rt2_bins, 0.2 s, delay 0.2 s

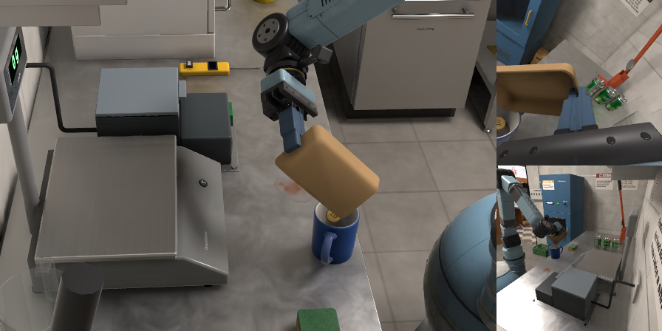R 575 -320 252, 68 68 -27, 62 -34 71, 2. Camera 1386 250 1032, -59 -49 -64, -65 76 3

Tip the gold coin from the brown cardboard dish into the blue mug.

0 126 126 128 131 125 127 254
